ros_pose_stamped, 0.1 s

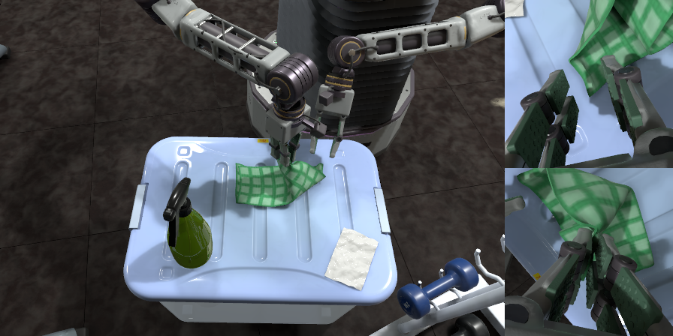R 519 -304 499, 0 -1 -100, 56 -83 0, 7. L 481 -189 453, 56 -27 -79, -43 -90 0, 36. Camera 1094 -486 1276, -57 11 -81, 17 98 1
right_pose: {position: {x: 0.5189, y: -0.3041, z: 0.4990}, orientation: {x: 0.957, y: 0.291, z: -0.002, w: 0.002}}
right_gripper: {position: 0.0072}
left_pose: {position: {x: 0.4807, y: -0.1892, z: 0.4533}, orientation: {x: 0.922, y: -0.209, z: 0.318, w: 0.072}}
left_gripper: {position: 0.0362}

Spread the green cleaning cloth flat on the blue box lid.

right_pose: {position: {x: 0.5191, y: -0.3040, z: 0.4986}, orientation: {x: 0.957, y: 0.291, z: -0.002, w: 0.002}}
right_gripper: {position: 0.0058}
left_pose: {position: {x: 0.4949, y: -0.1932, z: 0.4376}, orientation: {x: 0.909, y: -0.197, z: 0.359, w: 0.079}}
left_gripper: {position: 0.0332}
